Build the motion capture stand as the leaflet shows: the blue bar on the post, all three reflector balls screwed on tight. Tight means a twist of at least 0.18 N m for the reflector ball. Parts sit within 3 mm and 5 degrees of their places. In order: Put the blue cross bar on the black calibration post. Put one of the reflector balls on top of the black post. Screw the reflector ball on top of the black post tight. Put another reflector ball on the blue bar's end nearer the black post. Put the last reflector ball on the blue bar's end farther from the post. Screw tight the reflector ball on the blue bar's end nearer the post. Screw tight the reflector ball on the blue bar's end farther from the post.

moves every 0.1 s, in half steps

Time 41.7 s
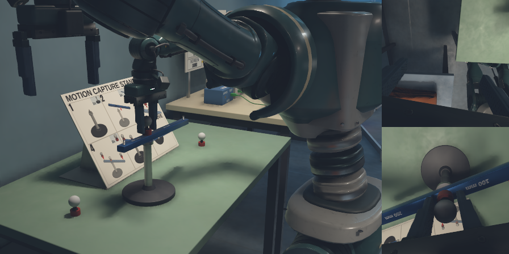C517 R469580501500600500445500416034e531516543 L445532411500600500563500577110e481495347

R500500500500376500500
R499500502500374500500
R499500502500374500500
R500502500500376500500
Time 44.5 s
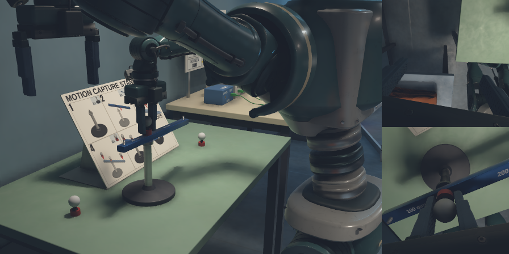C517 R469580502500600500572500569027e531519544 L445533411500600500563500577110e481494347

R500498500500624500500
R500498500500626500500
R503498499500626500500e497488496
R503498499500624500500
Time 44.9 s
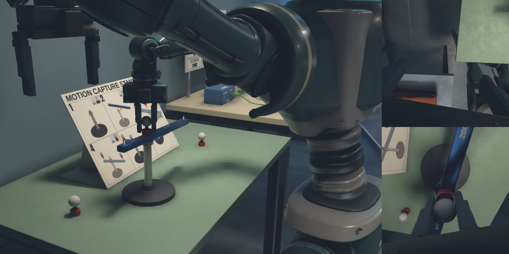C517 R469580502500600500599500486027e531518543 L445533411500600500563500577110e481494347

R503500499500624500500
R504500500500624500500
R504500500500626500500
R504500500500626500500
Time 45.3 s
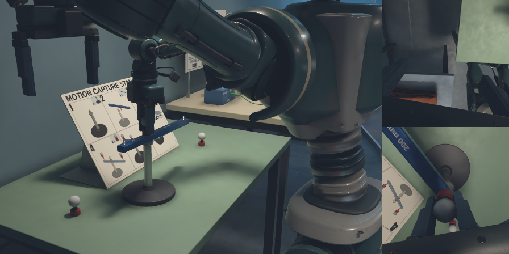C517 R469580502500600500561500421027e531517543 L445533411500600500563500577110e481495347

R504500500500624500500
R504500500500624500500
R504500497500624500500
R504500497500624500500
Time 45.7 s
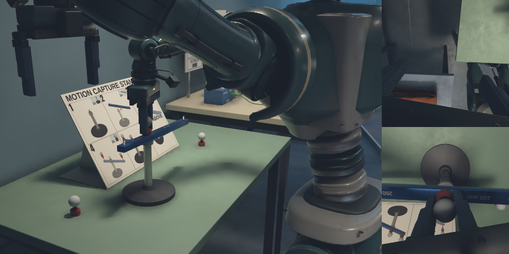C517 R469581502500600500476500403027e531516543 L445533411500600500563500577110e481495347

R504500497500624500500
R504500497500624500500
R504500497500626500500
R504500497500624500500
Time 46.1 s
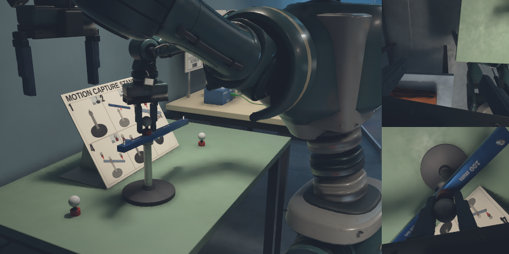C517 R469581502500600500405500469027e531514543 L445533411500600500563500577110e481495347

R502500496500624500500
R502500496500624500500
R502500496500608500500
R500500496500526500500
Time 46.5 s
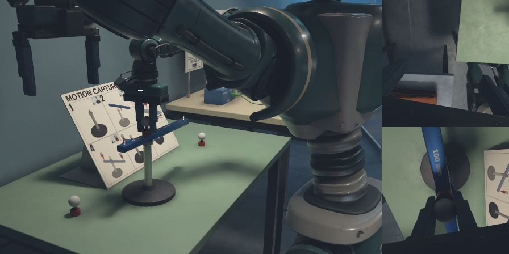C517 R469581502500600500414500551027e531513542 L445533411500600500563500577110e481495347

R499500497500434500515
R499500497500384500507
R500500500500374500500
R500500500500376500500
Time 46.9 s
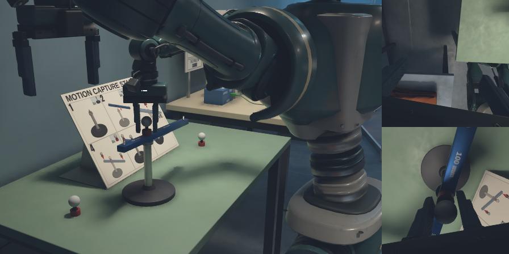C517 R469581501500600500400500490034e531514542 L445533411500600500563500577110e481495347

R500500500500376500500
R500498500500376500500
R502498501500374500500
R502500501500374500500
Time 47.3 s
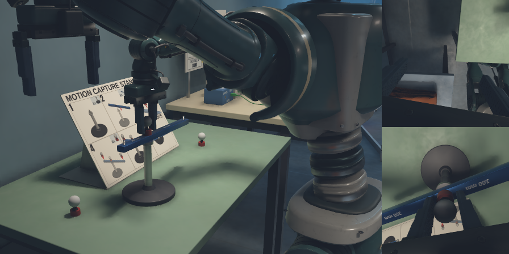C517 R469580501500600500437500423034e531516543 L445533411500600500563500577110e481495347

R500500500500376500500
R498500499500376500500
R498500499500376500500e500500500
R500502500500376500500
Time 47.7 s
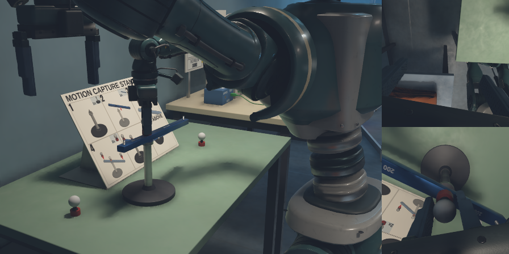C517 R469580502500600500531500405034e531517543 L445532411500600500563500577110e481495347

R499502502500374500500
R500502500498374499500
R500500500500376500500
R500500500500376500500
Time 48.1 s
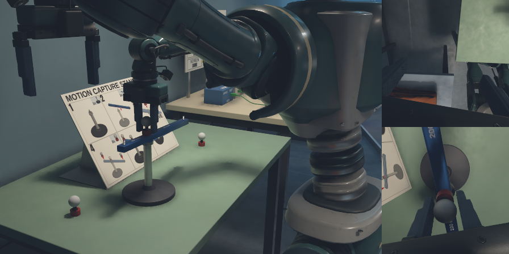C517 R469581502500600500594500465034e531518543 L445533411500600500563500577110e481495347

R500498500500374500500
R500498500500374500500
R501500498500376500500
R501502498500376500500
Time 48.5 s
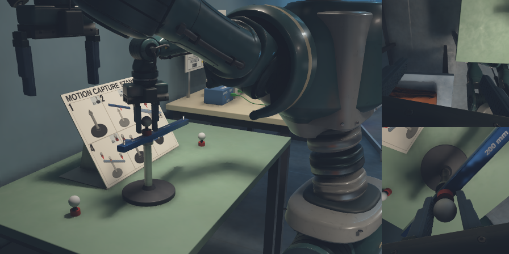C517 R469580502500600500586500552034e531519543 L445533411500600500563500577110e481495347

R500500500500374500500
R501500503500374500500
R501500503500384500500
R500500500500426500500
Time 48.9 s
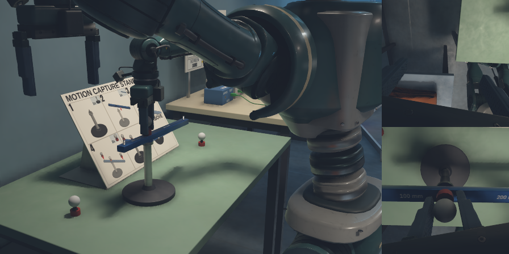C517 R469580502500600500524500597034e532520544 L445533411500600500563500577110e481495347

R500500500500470500500
hold
R500500500
R500500500500508500488
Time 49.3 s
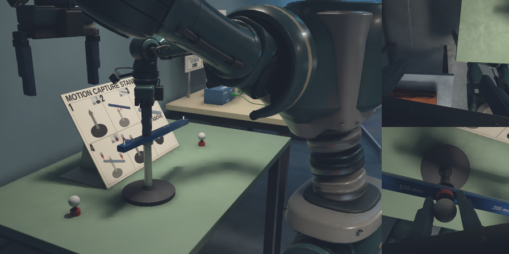C517 R469580502500600500502500600034e532520544 L445533411500600500563500577110e481495347

R501500498500550500500
R501500498500596500500
R501500498501620498500
R501500498500624500500
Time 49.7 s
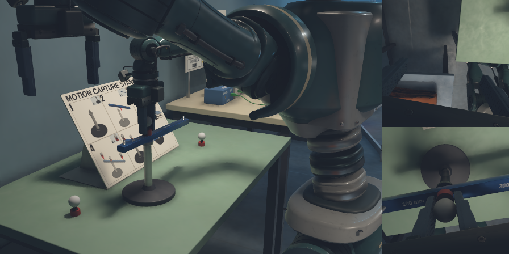C517 R469580502500600500555500584027e531520543 L445533411500600500563500577110e481495347

R500500500500624500500
R500498500500624500490e497488496
R500498500500626500500
R500498500500626500500
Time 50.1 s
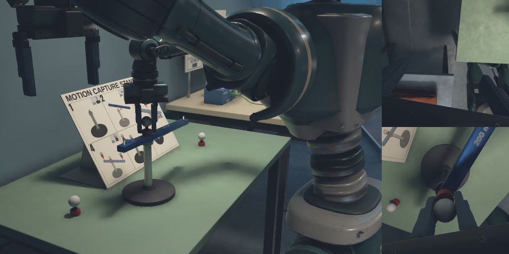C517 R469581502500600500600500510027e531518543 L445533411500600500563500577110e481495347

R502498501500626500500
R501500503500624500500
R502500501500624500500
R502500501500626500500
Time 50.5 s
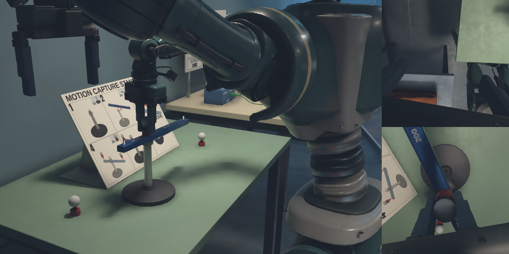C517 R469581502500600500570500428026e531517543 L445533411500600500563500577110e481495347

R502500501500626500500
R503500499500624500500
R503500499500624500500
R503500499500624500500
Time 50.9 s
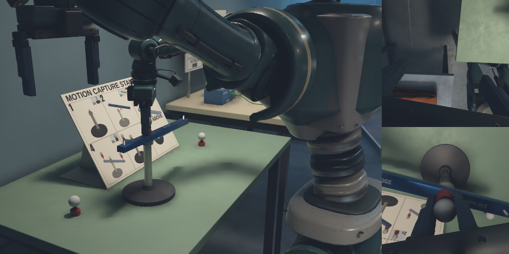C517 R469581502500600500498500400026e531516543 L445533411500600500563500577110e481495347

R504500497500624500500
R504500497500624500500
R504500497500626500500
R502500496500626500500
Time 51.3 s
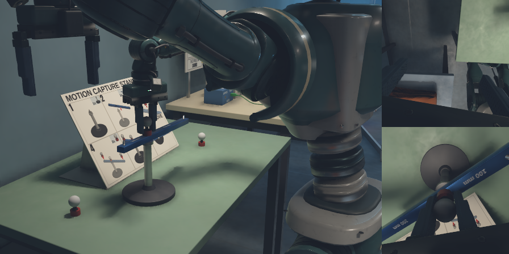C517 R469581502500600500421500439026e531515543 L445533411500600500563500577110e481495347

R502500496500624500500
R500500496500624500500
R502500496500626500500
R502500496500608500500
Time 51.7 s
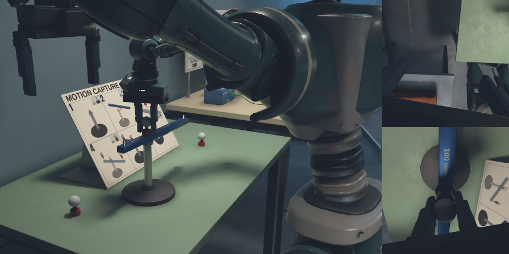C517 R469581502500600500406500535026e531513542 L445532411500600500563500577110e481495347

R502500496500524500500
R499502497500434500515
R502502496500386500507
R501500498500374500500
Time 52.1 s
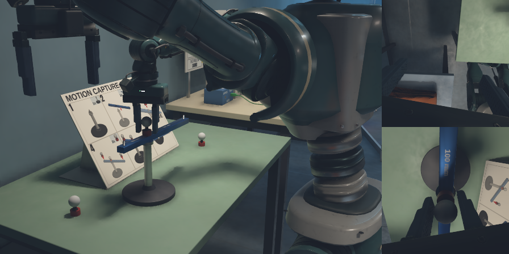C517 R469581501500600500401500513035e531514542 L445533411500600500563500577110e481495347

R500500500500374500500
R497500501500376500500
R498500499500376500500
R500500500500374500500
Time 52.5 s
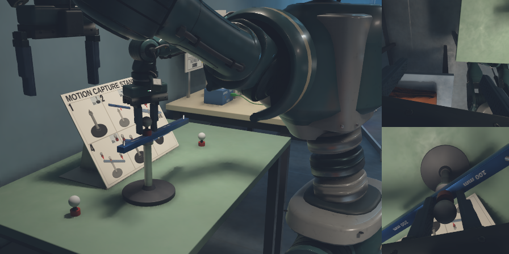C517 R469581501500600500421500439033e531516543 L445533411500600500563500577110e481495347

R500500500500374500500
R499500502500376500500
R500500500500376500500e498498499
R500500500500376500500
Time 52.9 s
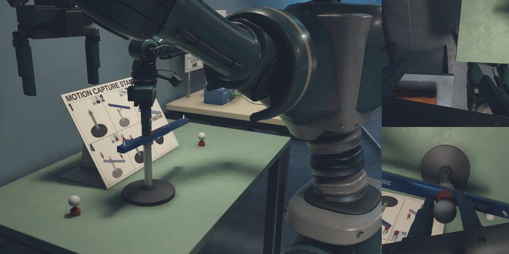C517 R469581502500600500510500400033e531517543 L445532411500600500563500577110e481495347

R500500500500376500500
R500500500498374499500
R502498501498374499500
R502500501500376500500
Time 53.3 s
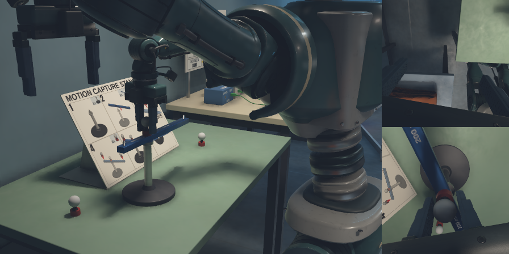C517 R469581502501600500584499446033e531518543 L445533411500600500563500577110e481495347

R502500501500376500500
R500500500500376500500
R500500500500374500500
R500500500500374500500
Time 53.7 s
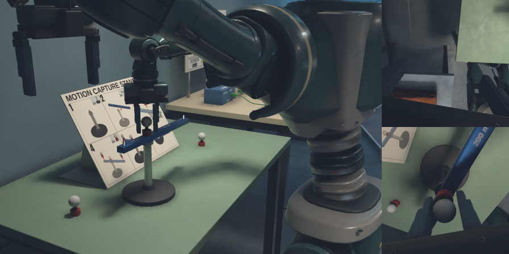C517 R469581502500600500595500531033e531519543 L445533411500600500563500577110e481495347

R500500500500374500500
R500500500500376500500
R500500500500376500500
R500500500500392500488
